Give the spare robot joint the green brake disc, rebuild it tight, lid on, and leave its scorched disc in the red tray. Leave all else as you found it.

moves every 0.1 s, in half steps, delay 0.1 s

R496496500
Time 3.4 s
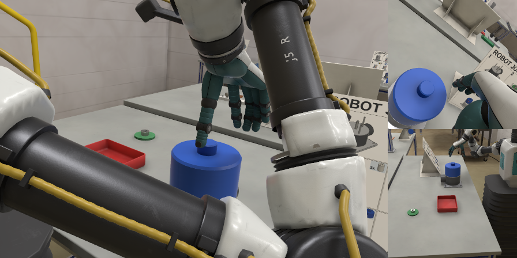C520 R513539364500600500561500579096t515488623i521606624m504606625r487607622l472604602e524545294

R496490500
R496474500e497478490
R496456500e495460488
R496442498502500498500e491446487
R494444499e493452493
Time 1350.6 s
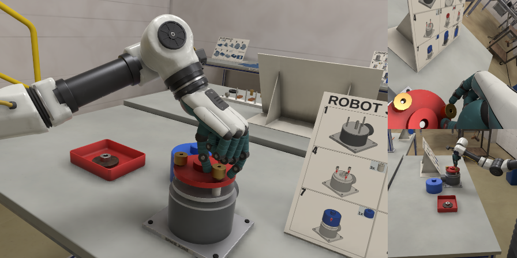C520 R515558368499600500592500460015t515526624i515568624m507545563r490543556l478541551e419536352

Ri500503500m500500507r500499505l500499504
R496496500500496500500i500502500m500500506r500499503
R496496500500464500500m499500505r500500502l501500502
R498496498500426500500r500500502
R497494494500402500500t500499500m500500502r500500502l500500502
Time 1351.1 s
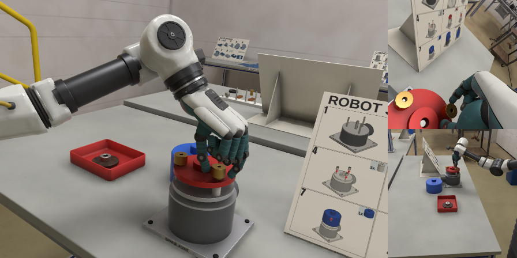C520 R515558368499600500594501467017t515524624i515570625m507543572r490541561l478540555e419537349

R496494496502398500500r500500502l500500502
R496494500502400500500m500500501r500500502
R496494502502404500500r500500502l500500502
R496494502502414500500
R496492500502426500500r500499501
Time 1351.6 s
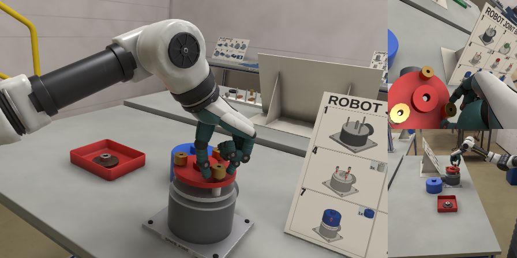C520 R515558368499600499588502548018t515524624i515570625m506543574r490541565l479539558e421531331

R496494500502434500500r500499501
R496494500502444500500
R494496503502466498500
R492494501500488498500
hold
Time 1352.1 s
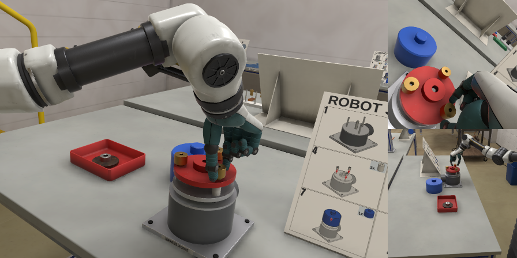C520 R515558369499600500553500585018t515524624i515570625m506543574r490540566l478540559e426521340

R494494497
hold
hold
hold
R492496501
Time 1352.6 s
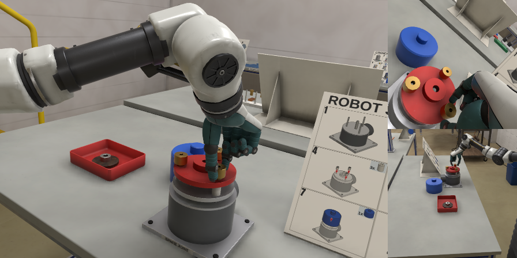C520 R514558368500600500553501585018t515524624i515570625m506543574r490540566l478540559e426521340

hold
hold
hold
Rt501503500i500497500
Rt501505500i500496500
Ri499496500
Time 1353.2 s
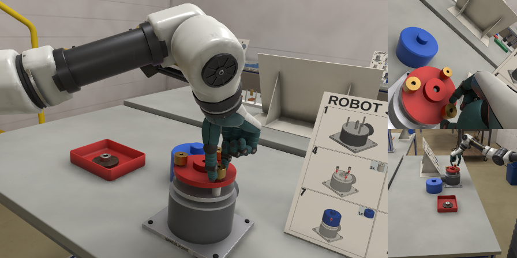C520 R514558369500600500553500585016t515525624i516569625m506543574r490540566l478540559e425521339

Rt500504500i500496500
Rt500501500i500498500
Rt500506499i501494499m500500499r500500499l501500499
Rt501511497i502490497m500500497r500500497l501500497
Rt501513496i502488496
Rm500500497r500500497
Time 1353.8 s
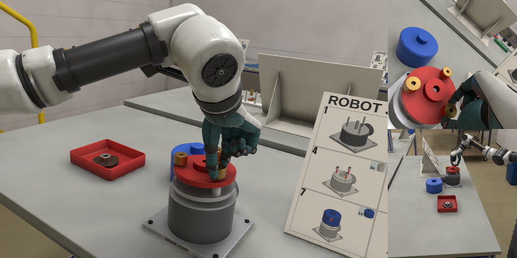C520 R514558368500600500553501585009t515529624i516564625m506543573r490540565l479540558e425521339

Rt501513496i501487496m500500497r500500497l500500498
Rm500500497l500500498
Rm500500497r500500497l500501498
R494494499500502500500
R496494498500520500500m500500497r500501497l500501498
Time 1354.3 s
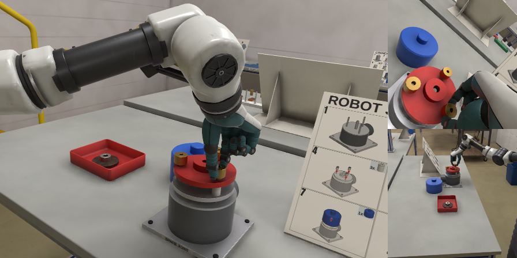C520 R514558369500600500553501585008t515530624i515563625m506543568r490540560l479540554e425522339

R496494496500544500500
R494494497500560500500i502488496m500500497l500501498
R494494499500572500500m500501498r499501498l500501498
R494496501500580500500
R494496501500590498500
